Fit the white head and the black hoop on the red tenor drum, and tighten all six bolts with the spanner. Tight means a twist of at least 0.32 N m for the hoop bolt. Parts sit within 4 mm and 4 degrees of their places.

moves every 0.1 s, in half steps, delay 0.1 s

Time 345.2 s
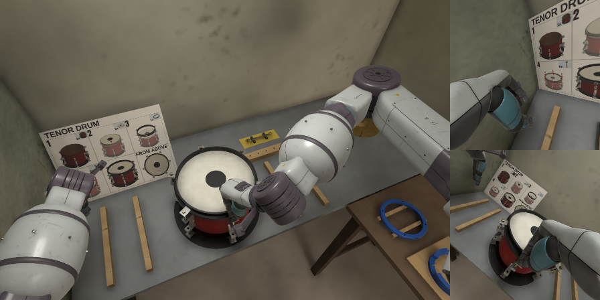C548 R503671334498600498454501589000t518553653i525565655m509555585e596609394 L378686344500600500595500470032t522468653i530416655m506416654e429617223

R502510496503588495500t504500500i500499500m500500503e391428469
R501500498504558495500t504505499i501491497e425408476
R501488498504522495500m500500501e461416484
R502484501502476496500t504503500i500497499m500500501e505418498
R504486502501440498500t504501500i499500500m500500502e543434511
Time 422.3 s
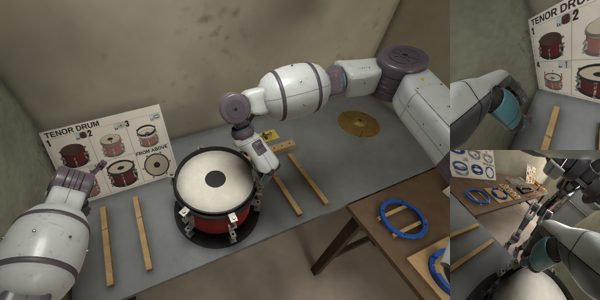C548 R524666361500600500563500422000t521551653i525565655m509555579e610595396 L378686344500600500595500470032t522468653i530416655m506416654e429617223

R515524511t502513496i502488496
R516534512500504500500
R508532506500510500500m500500499
R502522501500540500500t501510497i501490497e530508501
R498518499500582500500t501509497m500500501e568508501
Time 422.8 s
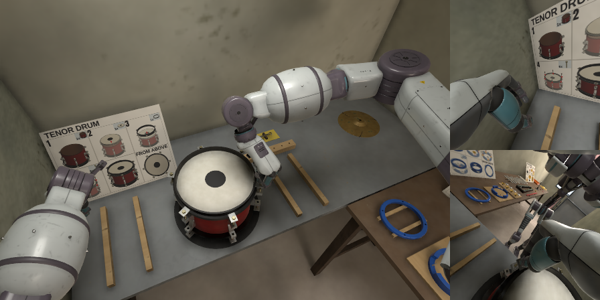C548 R526671362500600500560500420000t521552653i526566656m509556579e613598397 L378686344500600500595500470032t522468653i530416655m506416654e429617223

R499518502500610500500t501508498i501491497e602510499
R500518504497620501500t501507498i501492497m500499503e618510493
R500518504497618503500m500499503e623508487
R500518504497614503500t502508498i501491497m500499504e621504481
R500518504498606504500t502509498e605500478
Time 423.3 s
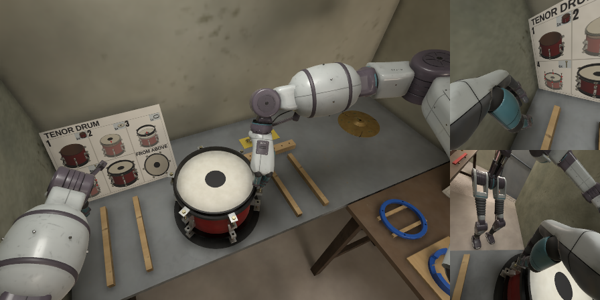C548 R526671362501600502474502403000t520552653i525566655m509555582e636598396 L378686344500600500595500470032t522468653i530416655m506416654e429617223

R500518504498590504500e589498480
R502518505498578504500m500500501e568496481
R503518504496572503500e559498483
R501518503498568504500e544496485
R503518504499564502500
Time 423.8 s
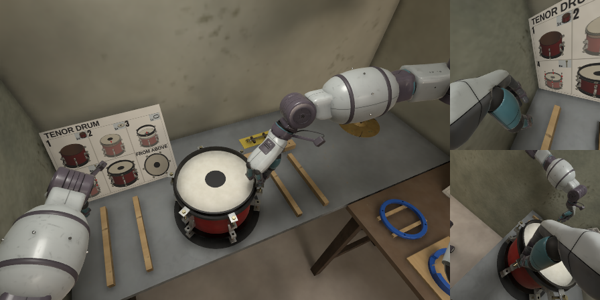C548 R525671363501600500413501451000t520552654i525565655m509555585e656595391 L378686344500600500595500470032t522468653i530416655m506416654e429617223

R504518502499562502500
R504518502500562500500
R504518502500564500500
R502518501500566500500
R504518502499568502500
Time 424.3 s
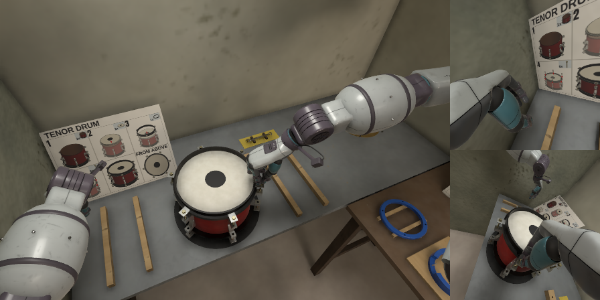C548 R525671363501600500400501506000t519552654i525565655m509555585e661595389 L378686344500600500595500470032t522468653i530416655m506416654e429617223

R504518502502574501500
R501514503502582501500t502499500i499501501m500500502
R502516501501588498500m500500505e420510525
R504516502501598498500m500500506e392504527
R504516502501606498500t504510498i502491497m500500503e369506525
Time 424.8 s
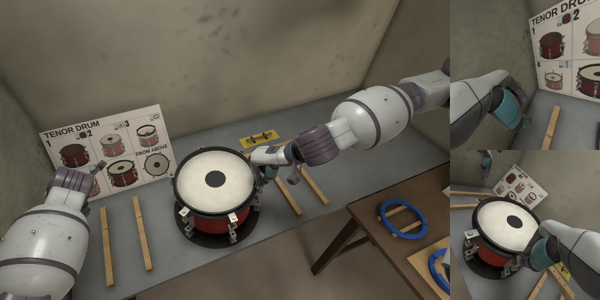C548 R526671363499600499427500568000t518552653i525565655m509555587e651598393 L378686344500600500595500470032t522468653i530416655m506416654e429617223

R502516501502612496500t504509498m500500499e351514521
R503514499503616495500m500500496e347520515
R501506498503586495500t504509498e385504506
R501492498e441474499
R503486499502476496500m500500499e511460496
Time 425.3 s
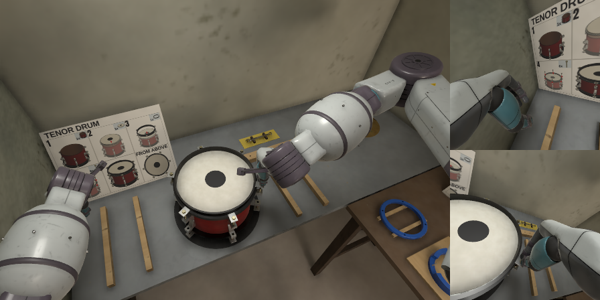C548 R526671364498600499510501599000t518552653i526565655m509555587e620600397 L378687344500600500595500470032t522468653i530416655m506416654e429618223

R503484499501424498500t503501499i499501500m500500501e581468496
R504488500500396500500t503500499i499502500m500500502e624484489
R504494502502390501500t503496499i498507501m500500504e644498483
R500496504501394503500t503493499i498511501m500500505
R497494505498404504500t503493500i499507500m500500505
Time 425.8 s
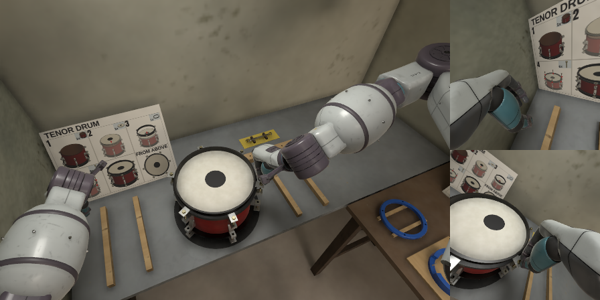C548 R527669364502600500452501588000t519548654i525564655m509554588e639594395 L378686344500600500595500470032t522468653i530416655m506416654e429618223

R498498504497412503500i499510500e599506473
R498498504498418504500t500497500i499505499
R496496503497426505500e555496481
R498498504496432503500e530486488
R497498503497434501500t500502500i500501500
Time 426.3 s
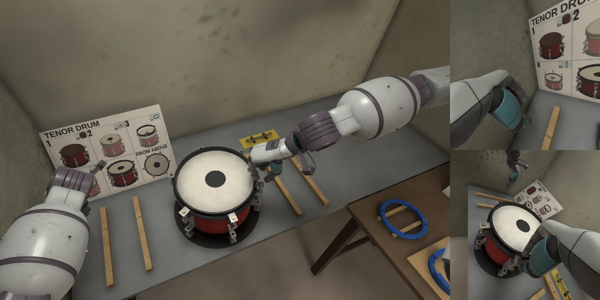C548 R526668364501600501404501529003t521541653i524574655m509554593e660594390 L378686344500600500595500470032t522468653i530416655m506416654e429617223

R495498502497434501500t500505500i500497500
R495498502497436503500t500505500
R495496502497438503500t500505500i500496500
R495498502497438501500t500505500i500496500
R494500499498432499500i500496500
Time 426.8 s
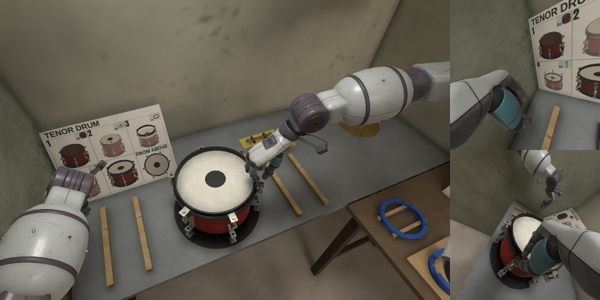C548 R525667364500600501404500471000t521546653i524572655m509554593e660593389 L378686344500600500595500470032t522468653i530416655m506416654e429617223

R493498497498426499500t500505500i500496500
R493498497498422499500i500496500
R494498495498410499500t500501500i500499500
R494498493499394497500t501506498i501494498m500500498
R493496490499384497500t501511497i502489497m500499496e374504521
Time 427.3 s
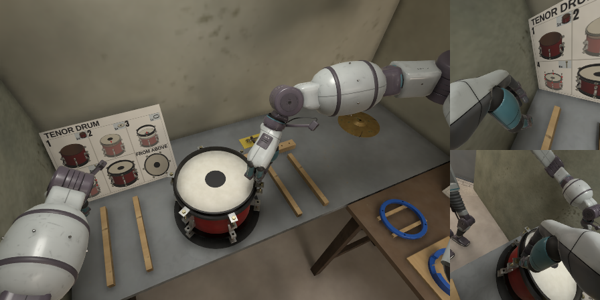C548 R524667364500600501437500423000t521550654i524568655m509554593e646596394 L378686344500600500595500470032t522468653i530416655m506416654e429617223

R492496488499380497500t501513496i502487496e365496515
R495496487499380497500m500500496e375492508
R500498487502384496500t501511496i502489496m500500496e378482501
R502498490502408496500m500500496e409478497
R501496494502450496500m500500496
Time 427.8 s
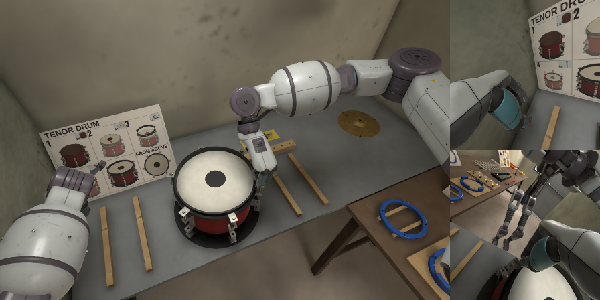C548 R524667361499600500544500410000t521551653i525566655m509554588e616596397 L378687344500600500595500470032t522468653i530416655m506416654e429617223

Rt502512496i502488496m500500496
Rm500500496
Rm500500496
Rt501512496m500501497
Ri501489496
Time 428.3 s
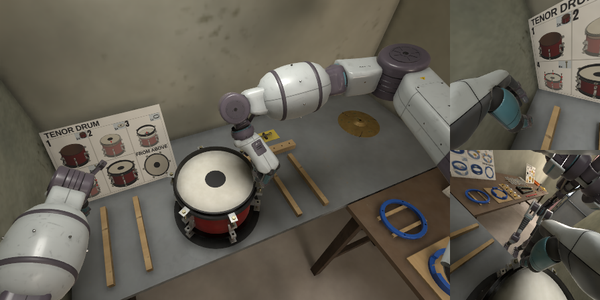C548 R524666361500600500562500422000t521551653i525566655m509554581e610594396 L378686344500600500595500470032t522468653i530416655m506416654e429617223

R502504501m500501499
R510516507
R516528512
R513532510500506500500
R506528505500522500500
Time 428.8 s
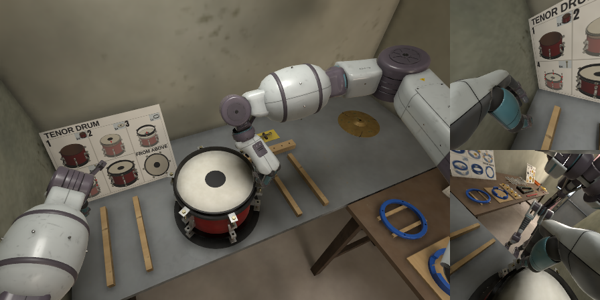C548 R526669362500600500562500422000t521551653i525566655m509555580e612596396 L378686344500600500595500470032t522468653i530416655m506416654e429617223

R500518500500560500500e550508501
R499518502500598500500i502488496e586508500
R500518504499618502500t502510497i502490497e610508496
R502518505497620501500t501506499i501493498m500500501e621508490
R503518503497616503500m500500503e622504484
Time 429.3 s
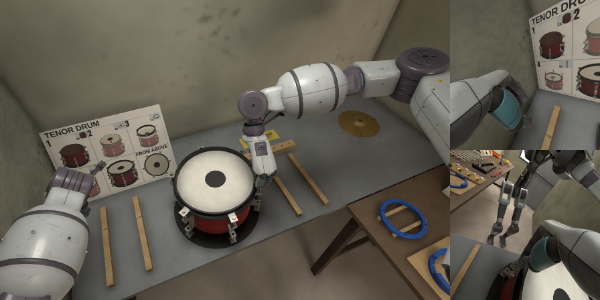C548 R526671362501600502506502400000t520553653i525567655m509555579e627597396 L378686344500600500595500470032t522468653i530416655m506416654e429618223

R501518503497612503500m500499504e613502480
R501518503498598504500m500499504e596500478
R501516503498582504500e575498480
R502518501498574504500e561496482
R502516501496570503500m500500501e547496484
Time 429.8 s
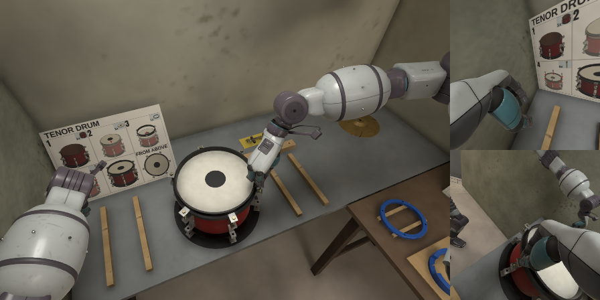C548 R526671363501600501428502430000t520553653i524568656m509554584e652595392 L378686344500600500595500470032t522468653i530416655m506416654e429617223

R502516501499566502500
R501516503499564502500
R502516501499562502500t502505498
R502514501500562500500
R501514503500564500500
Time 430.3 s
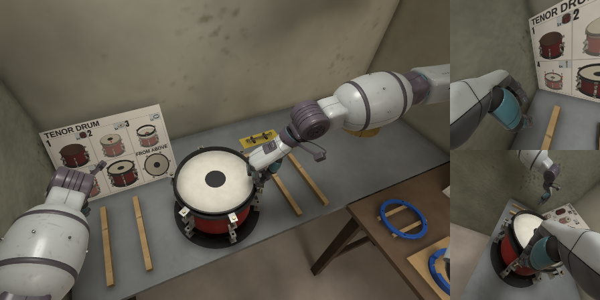C548 R526671363501600500401501489000t519554653i525567656m509554585e660594389 L378686344500600500595500470032t522468653i530416655m506416654e429617223

R501514503502566501500
R500514504502568501500
R500516504500576500500
R500516504500586500500e434508522
R500516504501592498500t504504499i501495498m500500501e404504526
